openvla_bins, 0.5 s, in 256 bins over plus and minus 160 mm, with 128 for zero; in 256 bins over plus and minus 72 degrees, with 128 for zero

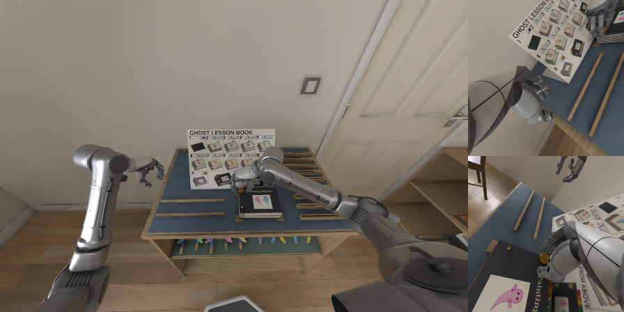R 35 158 723, 1 74 68, -98 -13 17, 35, tips 14 25 134, 26 76 135, 7 76 135, -11 43 71. L -334 102 654, 0 74 67, -51 57 -64, 33, tips 15 -26 134, 26 -75 135, 7 -75 136, -11 -43 71. Base. Head -12 41. Camera 1465, 0 -75 -66

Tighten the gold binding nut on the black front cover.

128 128 128 128 58 65 86 128 128 128 128 128 128 128 128 128 128 128 128 128 128 128 128 128 128 81 128 128 128 128 128 128 128 128 128 128 128 128 128 128 128 128 128
